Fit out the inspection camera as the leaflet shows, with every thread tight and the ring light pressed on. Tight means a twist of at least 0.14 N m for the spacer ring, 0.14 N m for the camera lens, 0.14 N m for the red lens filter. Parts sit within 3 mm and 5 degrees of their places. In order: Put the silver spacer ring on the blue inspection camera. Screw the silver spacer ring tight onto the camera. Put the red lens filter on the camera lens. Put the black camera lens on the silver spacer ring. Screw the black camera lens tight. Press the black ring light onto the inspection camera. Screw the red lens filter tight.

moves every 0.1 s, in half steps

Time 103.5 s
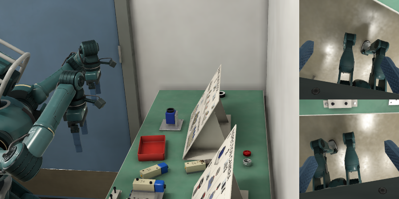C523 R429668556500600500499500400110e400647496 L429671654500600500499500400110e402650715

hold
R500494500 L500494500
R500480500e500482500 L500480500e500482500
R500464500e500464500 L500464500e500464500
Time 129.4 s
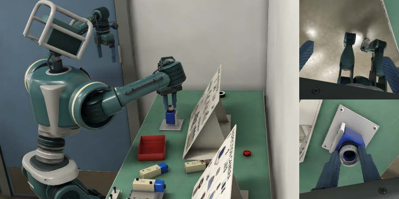C523 R505709698499600500407499462030e509640625 L434655735500600500561500421110e375634766

R500500506500614500500
R500500506500614500500
R500500506500616500500
R500500506502614499500
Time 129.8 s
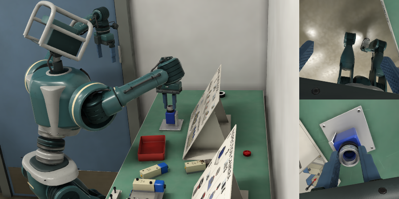C523 R505709698499600500412500547030e508636626 L434655735500600500561500421110e375635766

R502500506502614499500e491478508
R502500506500616500500
R502500506499616498500
R504500505500616497500
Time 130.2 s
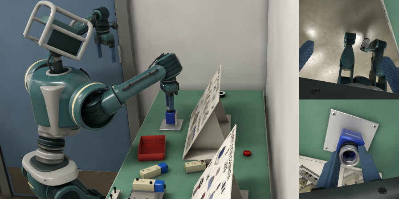C523 R505709698499600500480500598030e506632627 L434655735500600500561500421110e375635766

R503500503500616497500
R503500503499616498500e486474512
R503500503499614498500
R503500503499614498500
